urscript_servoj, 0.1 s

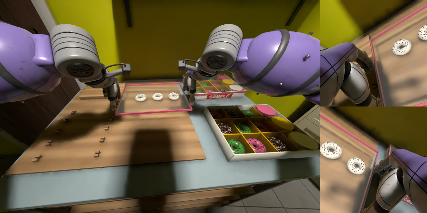R joints 127 47 -76 114 -120 88 -113, 577 -146 72, 1 0 -100, 100 -5 1, 93, tips 13 -7 124, 21 100 126, 4 102 125, -13 102 122. L joints 138 46 -89 119 64 -89 82, 549 137 73, 0 1 -100, -99 -17 0, 60, tips 8 -10 124, 21 -86 125, 6 -85 125, -10 -41 64. Torso joints 233. Base. Camera 221 -6 323, 76 -5 -65, -7 -100 0
servoj([2.2118, 0.8270, -1.3298, 1.9859, -2.0978, 1.5306, -1.9764]) # right
rq_move(8) # right
set_thumb([0.013, -0.007, 0.124]) # right
set_index([0.021, 0.100, 0.126]) # right
set_middle([0.004, 0.102, 0.125]) # right
set_ring([-0.013, 0.102, 0.122]) # right
servoj([2.4152, 0.8091, -1.5583, 2.0800, 1.1095, -1.5560, 1.4264]) # left
rq_move(95) # left
set_thumb([0.008, -0.010, 0.124]) # left
set_index([0.021, -0.086, 0.125]) # left
set_middle([0.006, -0.085, 0.125]) # left
set_ring([-0.010, -0.041, 0.064]) # left
set_torso([0.233])
set_base([0.000, 0.000, 0.0000])

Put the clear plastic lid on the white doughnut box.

servoj([2.2115, 0.8567, -1.3240, 2.0188, -2.0893, 1.5345, -1.9741]) # right
rq_move(15) # right
set_thumb([0.024, -0.005, 0.125]) # right
set_index([0.025, 0.103, 0.124]) # right
set_ring([-0.013, 0.101, 0.122]) # right
servoj([2.4144, 0.7749, -1.5509, 2.0957, 1.1106, -1.5729, 1.4643]) # left
rq_move(96) # left
set_thumb([0.015, -0.010, 0.124]) # left
set_index([0.024, -0.084, 0.125]) # left
set_middle([0.006, -0.084, 0.125]) # left
